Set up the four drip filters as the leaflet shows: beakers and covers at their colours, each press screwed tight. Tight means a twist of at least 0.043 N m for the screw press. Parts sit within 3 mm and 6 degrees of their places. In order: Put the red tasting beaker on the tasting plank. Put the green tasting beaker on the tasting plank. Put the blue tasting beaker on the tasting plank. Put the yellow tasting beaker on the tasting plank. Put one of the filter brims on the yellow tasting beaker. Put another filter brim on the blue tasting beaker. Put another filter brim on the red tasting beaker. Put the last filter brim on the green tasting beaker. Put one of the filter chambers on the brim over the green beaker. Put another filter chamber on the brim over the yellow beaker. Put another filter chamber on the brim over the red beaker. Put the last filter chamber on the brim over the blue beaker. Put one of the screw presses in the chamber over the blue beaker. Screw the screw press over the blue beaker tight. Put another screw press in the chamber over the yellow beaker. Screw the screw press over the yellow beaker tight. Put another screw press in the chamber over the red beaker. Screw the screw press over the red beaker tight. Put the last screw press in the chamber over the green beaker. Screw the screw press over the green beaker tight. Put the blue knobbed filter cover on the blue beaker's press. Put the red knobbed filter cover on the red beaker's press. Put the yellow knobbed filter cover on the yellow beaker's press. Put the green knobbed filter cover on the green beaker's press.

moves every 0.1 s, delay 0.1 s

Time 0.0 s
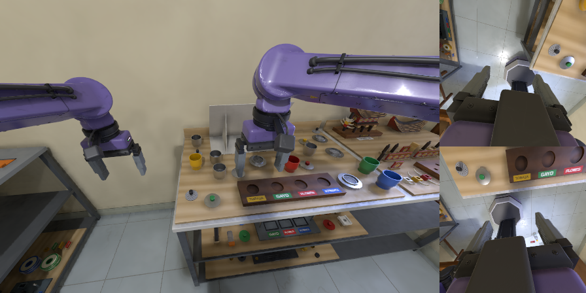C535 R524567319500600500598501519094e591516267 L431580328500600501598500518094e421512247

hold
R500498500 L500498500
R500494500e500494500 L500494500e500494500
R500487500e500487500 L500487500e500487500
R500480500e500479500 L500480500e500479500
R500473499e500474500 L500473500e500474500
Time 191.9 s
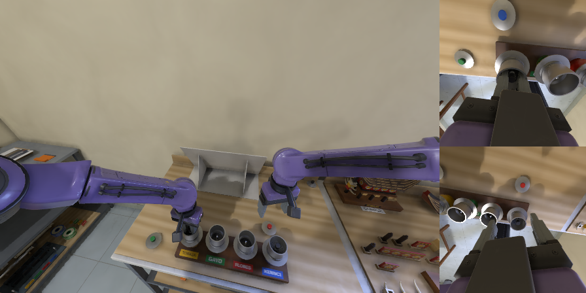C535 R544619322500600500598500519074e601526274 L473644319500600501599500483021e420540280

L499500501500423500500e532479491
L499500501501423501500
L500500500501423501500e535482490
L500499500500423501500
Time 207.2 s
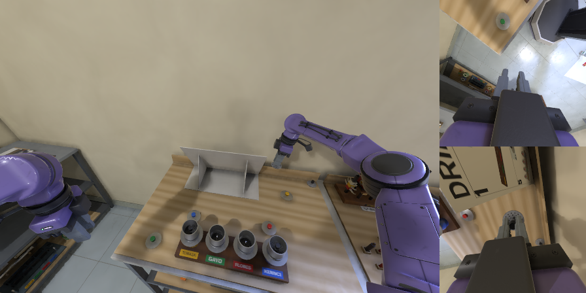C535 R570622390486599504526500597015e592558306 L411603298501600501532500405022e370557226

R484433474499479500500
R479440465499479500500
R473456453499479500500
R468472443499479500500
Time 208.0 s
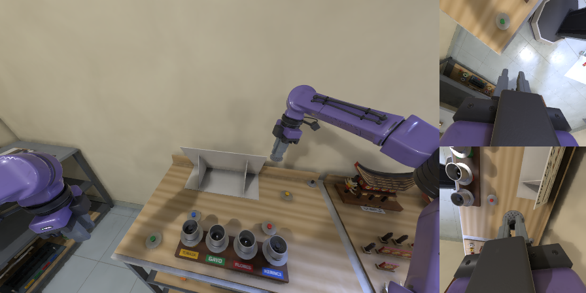C535 R556593365487599497481500598015e602544293 L411603298501600501532500405022e370557226

R461501432499479500500
R461501432499479501500
R461500431499479501500
R461502431499479500500
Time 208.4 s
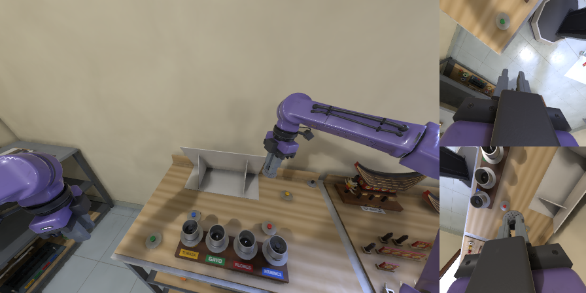C535 R544593343488599495459500591015e608544287 L411603298501600500532500405022e370557226

R463511434499479500500e502499497
R466522439499479500500
R472540449499479500500
R478554460499479500500
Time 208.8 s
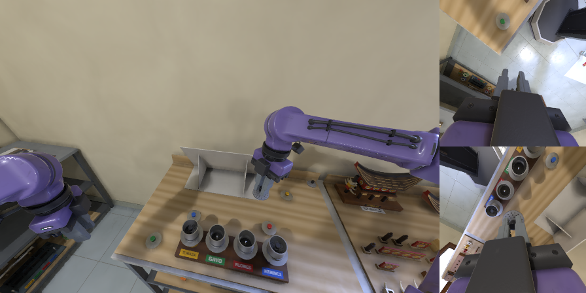C535 R532596323489599492440500580015e609543285 L411603298501600501532500405022e370557226

R484566472499479501500
R489571481499479501500e494524523
R493570488500480501500e493527524
R495564492500482501500e493526522
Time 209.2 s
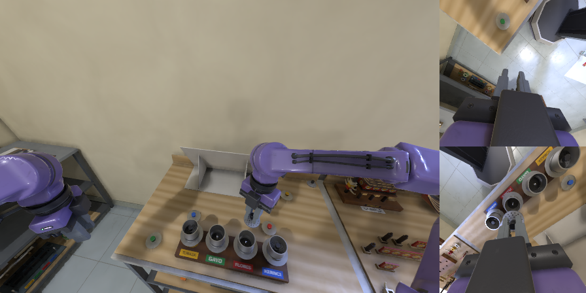C535 R526614312492599488423501564015e607547290 L411603298501600501532500405022e370557226

R497551494500486501500e494521517
R498537496500490501500e495516512
R500521498
R500510499
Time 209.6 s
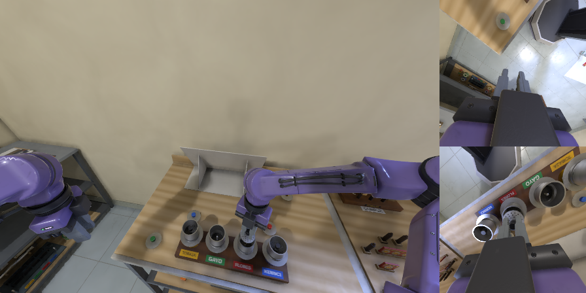C535 R525632310493599487413501550015e605554296 L411603298501600501532500405022e370557226

hold
R500501500
hold
hold
R500501500
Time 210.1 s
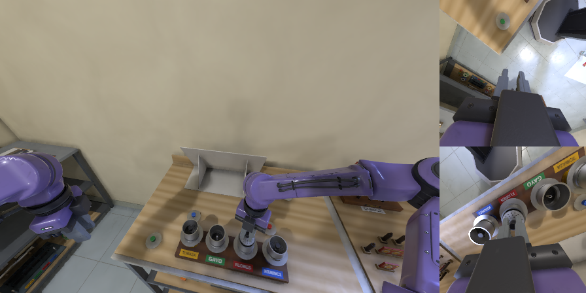C535 R525635310493599487412501548015e605556297 L411603298501600501532500405022e370557226

R500502499
R500504499
R500505499
R500506500
R500506500
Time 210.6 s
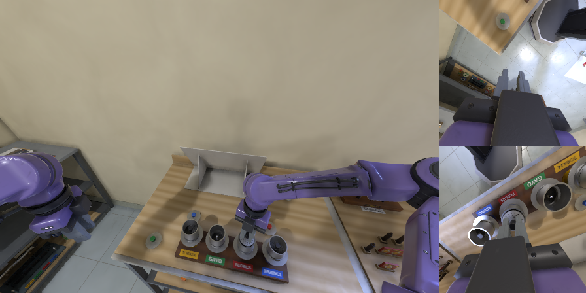C535 R525636310493599487412501548015e605556297 L411603298501600501532500405022e370557226

R500507500
R500507500
R500508500
R501508500
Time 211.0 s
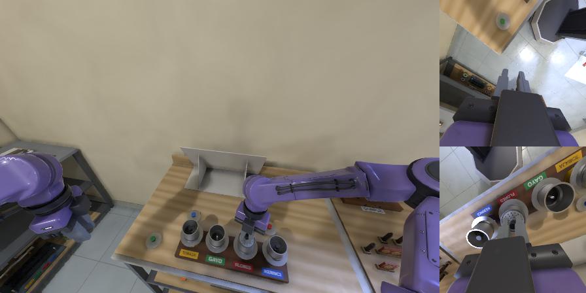C535 R525638310493599487412501548015e604557298 L411603298501600501532500405022e370557226

R501508500
R501507500
R500507500
R500506500
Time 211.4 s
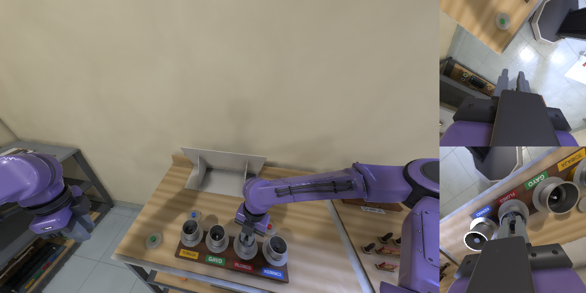C535 R525641310493599487412501548015e604558298 L411603298501600501532500405022e370557226

R500505500
R500504500
R500504500
R500504500
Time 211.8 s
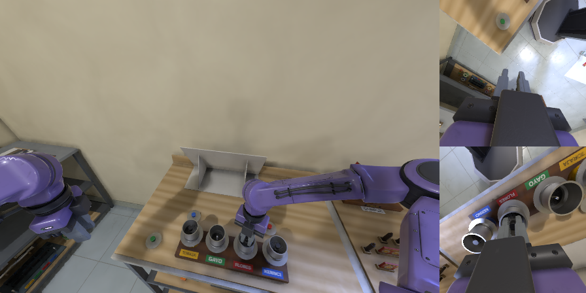C535 R525643310493599487412501548015e604558299 L411603298501600501532500405022e370557226

R500504500
R500504500
R500504500
hold
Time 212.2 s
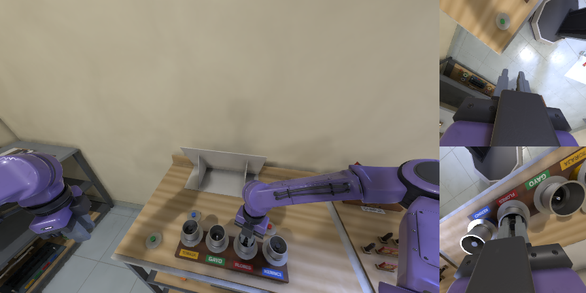C535 R525644310493599487412501548015e604559299 L411603298501600501532500405022e370557226

hold
hold
R500501500500499500514
R500501500500499500507
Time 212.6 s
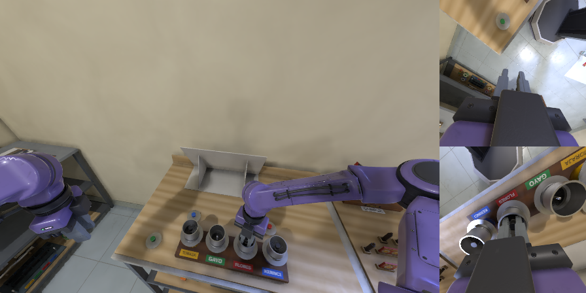C535 R525644310493599487412501548015e603559300 L411603298501600501532500405022e370557226

hold
R500500500500500500500
R500499500501500499500
R500500500504500498500
R501500501507500497500
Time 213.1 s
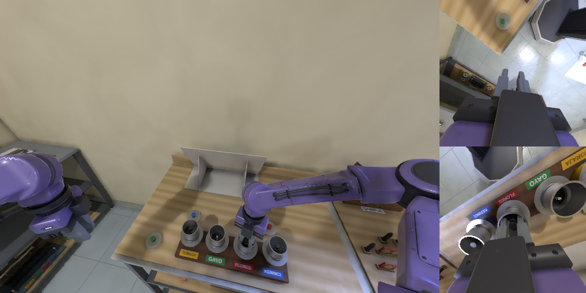C535 R525645310494599487412501547022e603559300 L411603298501600501532500405022e370557226

R501501501509500496500
R501501502509500496500
R501501501508500496500e493497503
R501501501506491497500
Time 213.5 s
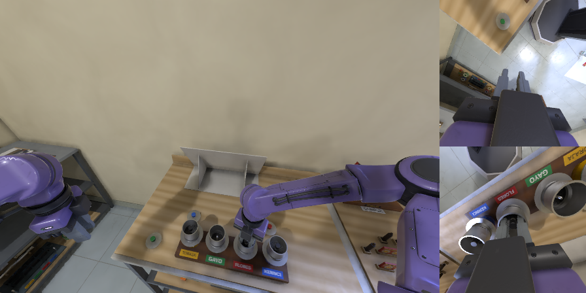C535 R525645311498600495412500547022e602557300 L411603298501600501532500405022e370557226

R501500500504469498500
R501500500502446499500e504511501
R500500500500429500500
R500500501500423500500
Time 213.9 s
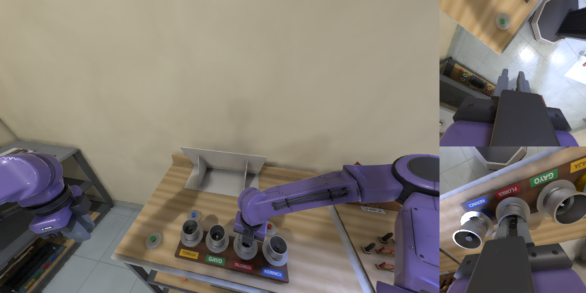C535 R525645311501600501403500524022e601557301 L411603298501600501532500405022e370557226

R500500500500421500500e507517500
R500500500500420500500
R500500500500420500500
R500500500500420500500e505515500
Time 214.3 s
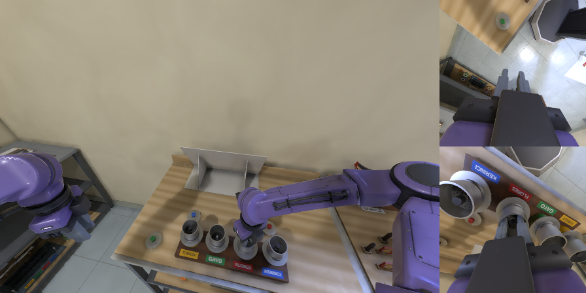C535 R525645312500600501418501442022e603562301 L411603298501600501532500405022e370557226

R501500500500420500500
R501500500500429500485
R500500500500452500500
R500500500500475500500
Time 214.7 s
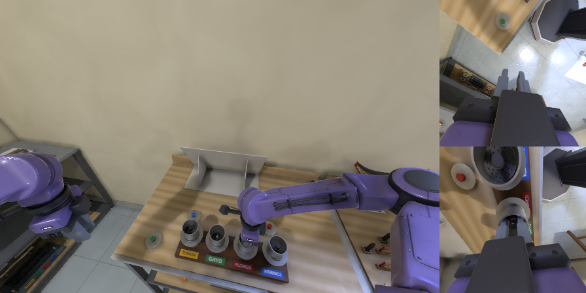C535 R524645312500600501491501400015e604566301 L411603298501600501532500405022e370557226

hold
hold
hold
hold
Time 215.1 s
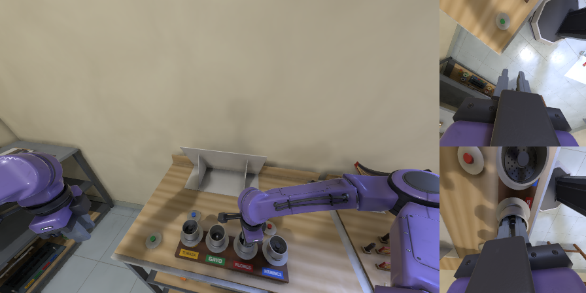C535 R524645312500600501513501401014e605567301 L411603298501600501532500405022e370557226

R500503499500512500500e499503501
R500505499500526500500
R500505499500546500500
R500505499499560500500e497494501
R500505500499570500500e497491501
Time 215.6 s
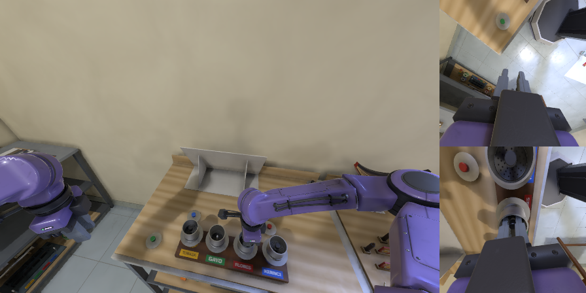C535 R524645312500600501491501400014e604567301 L411603298501600501532500405022e370557226

R500505500499575500500e496491501
R500505500500576500500e496488501
R501505500500577500500e494488501
R501505500500577500500e496486500
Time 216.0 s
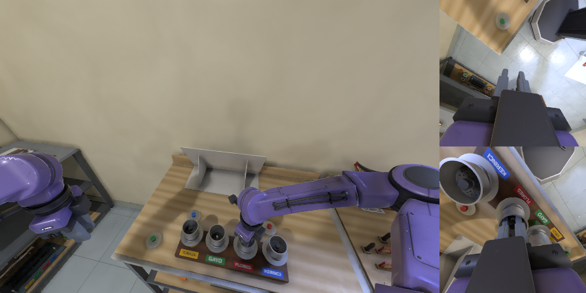C535 R525645312500600501424501435014e603563301 L411603298501600501532500405022e370557226

R501505500500577500500e493487501
R501505500500577500500e492487501
R501505500500577500500e491487501
R501505500500577500500e492485500
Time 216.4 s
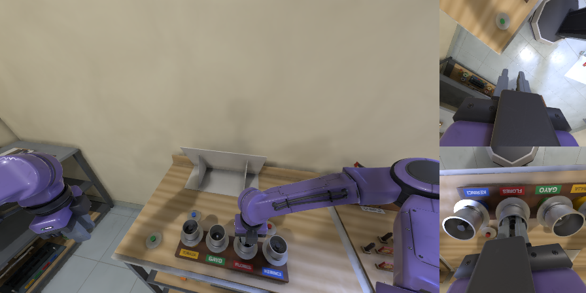C535 R525645311500600501401500513014e602559301 L411603298501600501532500405022e370557226

R501504500499577500500e491484500
R501504500499577500500e489484500
R501504500499577500500e489483500
R501504500500577500500e488482499
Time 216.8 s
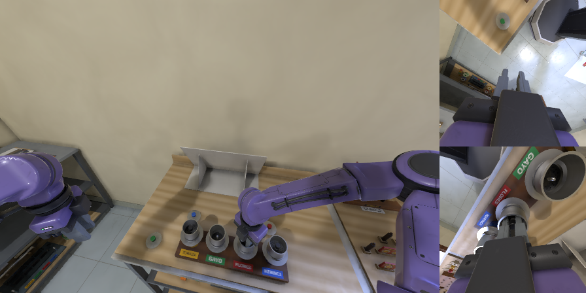C535 R525645310500600500444500583014e599554301 L411603298501600501532500405022e370557226

R501504500500577500500e487481498
R501504500500577500500e486480498
R501504500499577500500e484479498
R501504500499577500500e483478497
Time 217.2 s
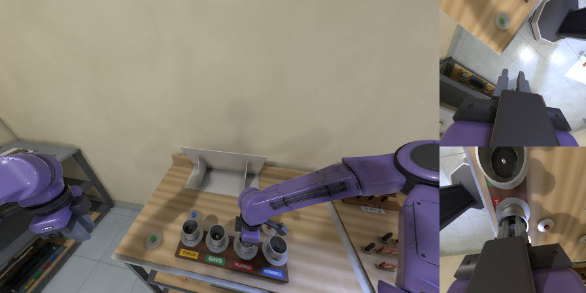C535 R524645310500600500524500597014e596547300 L411603298501600501532500405022e370557226

R502504500499577500500e481478496
R502504499500577500500e480477495
R502504499500576500500e477476494
R501504499500576500500e474475494
